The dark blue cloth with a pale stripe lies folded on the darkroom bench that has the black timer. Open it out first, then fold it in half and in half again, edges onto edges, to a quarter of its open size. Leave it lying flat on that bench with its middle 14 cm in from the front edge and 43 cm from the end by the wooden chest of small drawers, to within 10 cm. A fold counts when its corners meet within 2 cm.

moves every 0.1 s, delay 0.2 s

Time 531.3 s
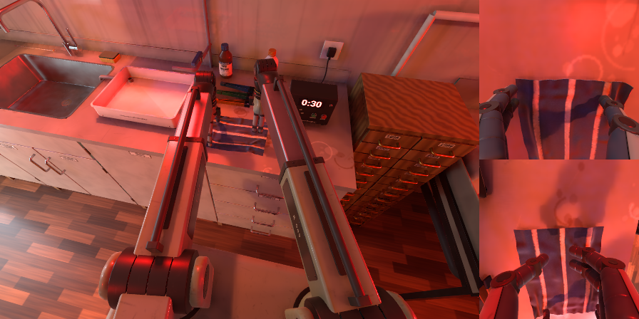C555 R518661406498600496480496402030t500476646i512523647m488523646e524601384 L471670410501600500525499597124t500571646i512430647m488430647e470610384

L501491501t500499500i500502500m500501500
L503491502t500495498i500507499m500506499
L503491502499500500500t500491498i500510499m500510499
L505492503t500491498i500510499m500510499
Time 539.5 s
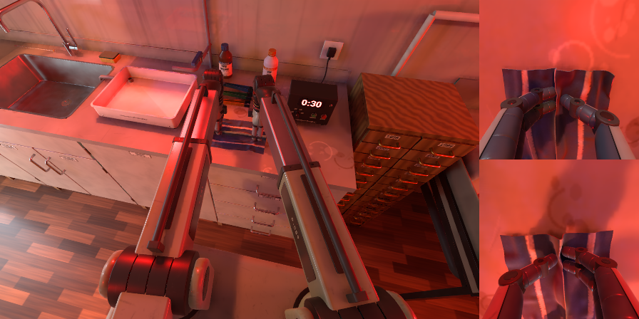C555 R518674405498600497480496402004t500490643i512511645m488511645e524612382 L476673415500600499526501597004t500509643i512489645m488489644e475612390

R500501500t500501500i500498500 Lt500498500m500502500
Li500502500
Rt500501500m500499500 Lm500502500
Rt500501500i500499500m500499500 Lt500499500i500502500
R500502500 Lt500499500m500502500
Rm500499500 L500502500
R501501500 Lt500498500
L500501500i500501500
hold
Rt500501500 Lm500502500
R500501500i500499500 Li500502500
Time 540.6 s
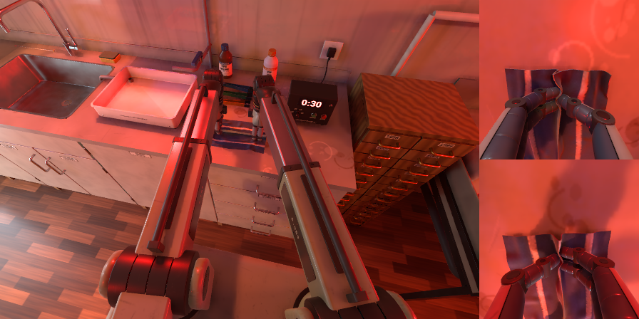C555 R518674405498600497480496402000t500493642i512509644m488508644e524612383 L476673415500600499526501597000t500506643i512493645m488492645e475612390

hold
Rm500499500
Lt500497499
Lm500502499
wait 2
R501499500 L500499500
R501496500 L501496500
R500493500500499499500 L501493500
R500490500 L501491500500499500500i500502499
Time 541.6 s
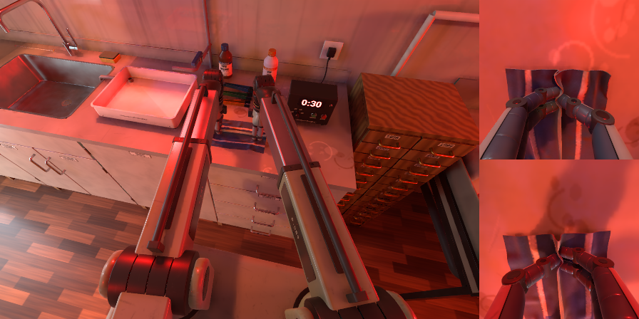C555 R518674405498600496480496402000t500493642i512508644m488508644e524612382 L476673415500600499526501597000t500506643i512493645m488493645e475612390

R499489499 L501489500
R500488500501500500500 L501489500
R500488500 L500487500
R500487500501500500500 L500486500
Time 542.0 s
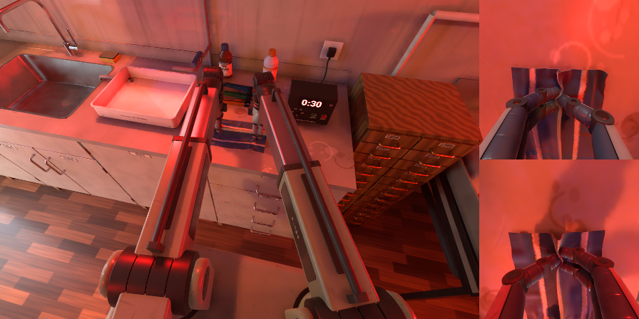C555 R518671405499600496481496402000t500493642i512508644m488508644e523610382 L476670415500600499525501597000t500506643i512493645m488493645e475609390

R500486500 L500486500501500500500
R500485500 L501486501
R500485501501500499500 L501485501501500500500
R501484502 L501483502501500500500
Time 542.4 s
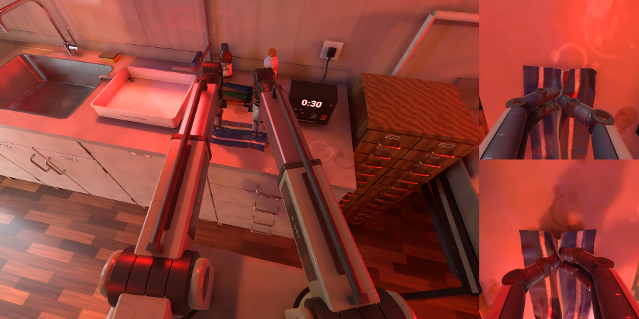C555 R518666405499600498481498402000t500493642i512508644m488508644e523606382 L476665415500600499525501597000t500506643i512493645m488493645e475606390

R501484502502500500500 L501483502502500500500
R501484503 L501484502
R501484503501500500500 L501484502
R501484503501500500500 L502484502501500500500
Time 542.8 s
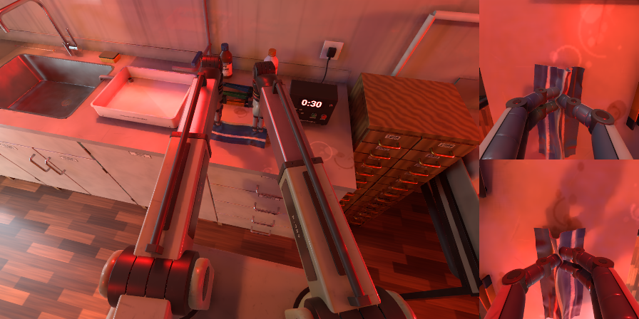C555 R518661405500600499481499402000t500493642i512508644m488508644e523601382 L477660416500600501525499597000t500506643i512493645m488493645e475601390

R501484503502500499500 L502485503
R501485503 L502486504502500499500
R500485504502500499500 L502486505502500499500
R500486505502500500500 L501486505503500499500
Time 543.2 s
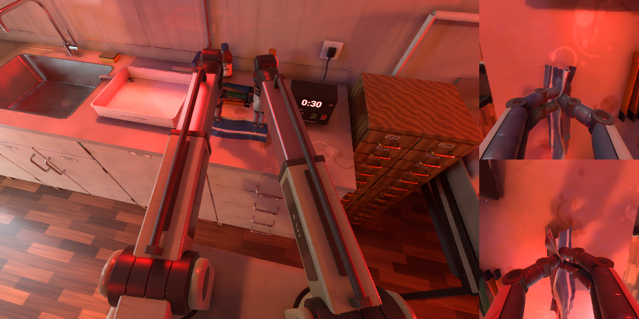C555 R518656407500600501481501402000t500493642i512508644m488508644e523597382 L477655417500600502525498597000t500506643i512493645m488493645e476597390

R501487505503500500500 L501486506
R502488506 L501487506503500500500
R502489506502500499500 L502488507
R502489507502500499500 L502489507502500500500
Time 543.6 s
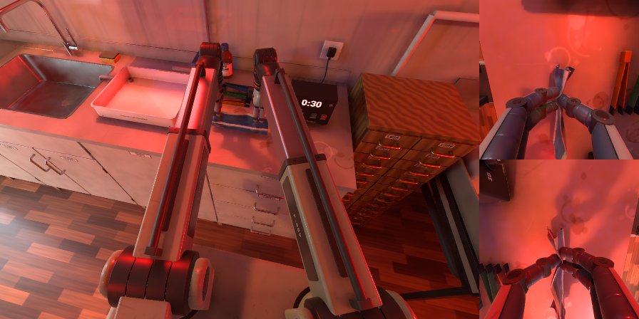C555 R518651409501600504481504402000t500493642i512508644m488508644e523593382 L478650419501600505525495597000t500506643i512493645m488493645e476593390

R501490506 L502490507502500499500
R501491506502500500500 L501491506502500499500
R501492505502500500500 L501492505
R501493504 L502494504502500500500
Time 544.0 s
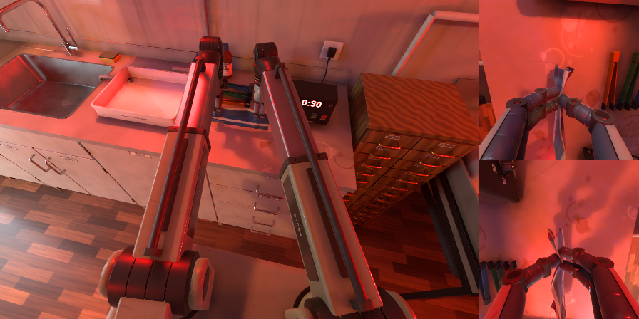C555 R519648411502600506481506402000t500493642i512508644m488508644e523590383 L478646421502600508525492597000t500506643i512493645m488493645e476590391

R501495502 L502496503
L501497501
hold
hold
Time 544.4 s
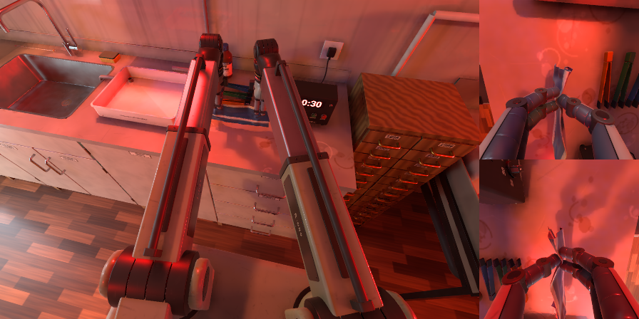C555 R519646413502600507481507402000t500493642i512508644m488508644e523588384 L479645423502600510525490596000t500506643i512493645m488493645e476588392

hold
hold
hold
R501499504501500500500 L501499504
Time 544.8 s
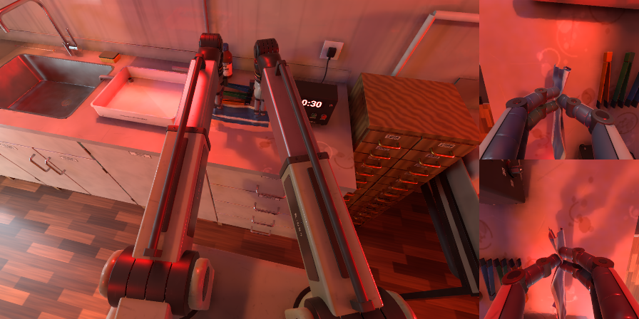C555 R519646413502600507481507402000t500493642i512508644m488508644e523588384 L479644423502600510525490596000t500506643i512493645m488493645e476588392

R503499508502500500500 L502500508501500500500
R504499510502500499500 L502500511
R504500510502500499500 L503500511502501499500
R504500510502500499500 L503500511503501499500
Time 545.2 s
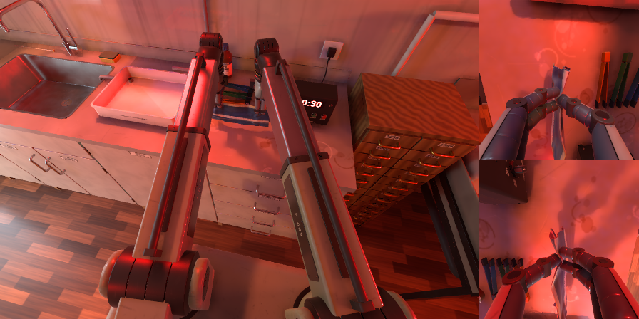C555 R520646414502600508481509402000t500493642i512508644m488508644e523588385 L479645425502599510525490596000t500506643i512493645m488493645e476588393

R504500510503500500500 L502500510
R503500509503500500500 L501500509503500500500
R503501508503500499500 L501500508503500500500
R502501507503500499500 L501500507503501499500
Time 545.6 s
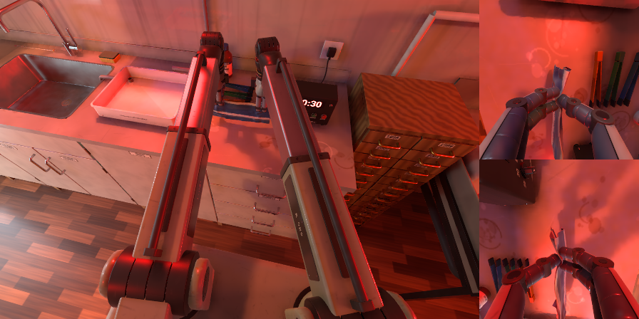C555 R521646418502599511481511402000t500493642i512508644m488508644e524588387 L480645429503599513525487596000t500506643i512493645m488493645e476588395

R502501505503499499500 L501500506503501499500
R501502503503499500500 L501501503
R501503500502500500500 L500503500502500500500
R500505498 L500506497502500500500
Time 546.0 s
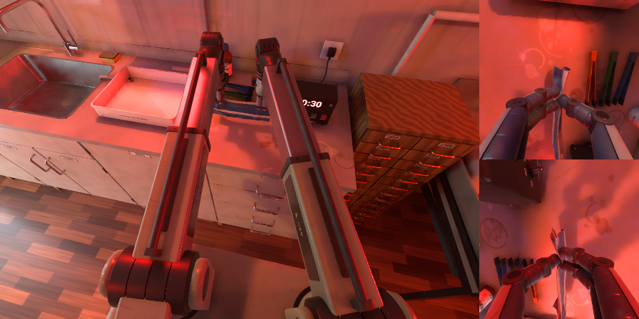C555 R522647421503599515482515403000t500493642i512508644m488508644e524589387 L480645431504599516526483595000t500506643i512493645m488493645e476589396

R499508495 L500509495
R499511493 L499512493
R499513493 L499513493
R499512492501500500500 L498512492
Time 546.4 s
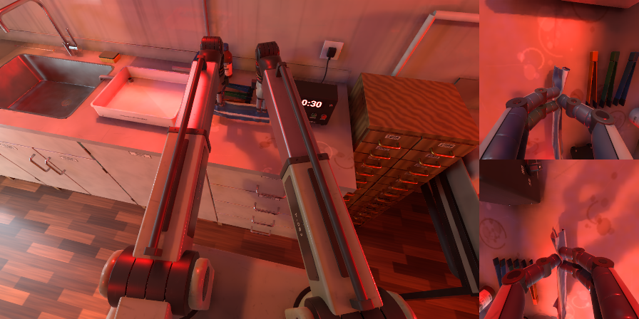C555 R522649420503599516482516403000t500493642i512508644m488508644e524591386 L480648431504598518526482595000t500506643i512493645m488493645e476591395

R498511492502500500500 L498510491501500500500
R498510490502500499500 L498509490502500500500
R498509489502500499500 L499509490503500499500
R498508488502500499500 L499509489
